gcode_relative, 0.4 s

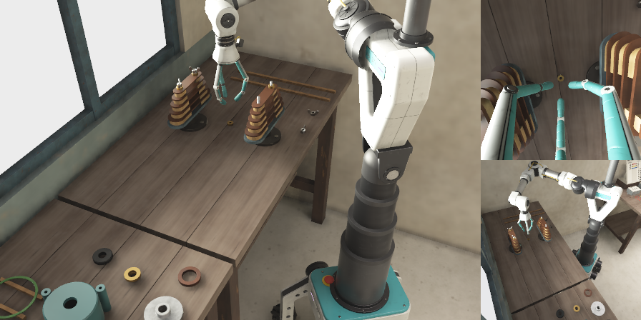R 350 -481 109, -1 1 -100, -27 96 1, 38, tips 0 -25 199, 22 13 199, -22 13 200. Base. Camera 546 1008 1051, -12 -77 -63, -98 17 -3

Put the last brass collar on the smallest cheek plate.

G91 G1 X-0.6 Y0.9 Z-48.4 A0.0 B0.0 C0.0 S37.8
